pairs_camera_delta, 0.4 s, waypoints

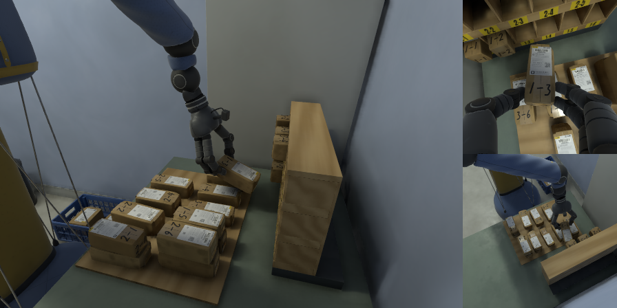R -23 27 748, 37 86 35, -49 50 -71, 48, tips 0 -36 176, 15 35 178, -15 35 178. Base. Camera 503, 2 -88 -47

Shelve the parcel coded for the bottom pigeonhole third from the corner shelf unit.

position x=+43 y=+29 z=+8 rotation rx=-9.6 ry=-13.2 rz=-14.6 grip=-15 thumb thumb_x=+0 thumb_y=+17 thumb_z=-5 index index_x=+0 index_y=-14 index_z=-3 middle middle_x=+0 middle_y=-14 middle_z=-3 | base forward=+0 left=+0 turn_left=+0.0
